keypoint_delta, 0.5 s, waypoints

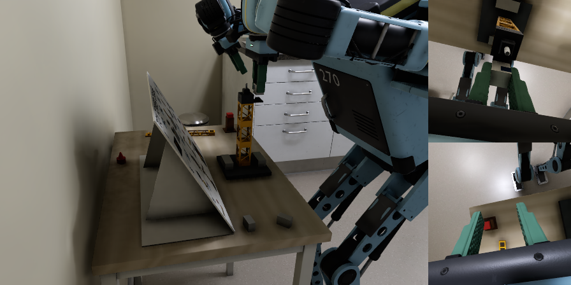R 89 211 1092, 49 87 10, 21 0 -98, 46. L 120 215 862, 0 100 0, -22 0 98, 23. Base. Camera 456, 0 40 92, 100 -1 0

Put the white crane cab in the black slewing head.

R500500501 L500504502505500476495500521 B500500500
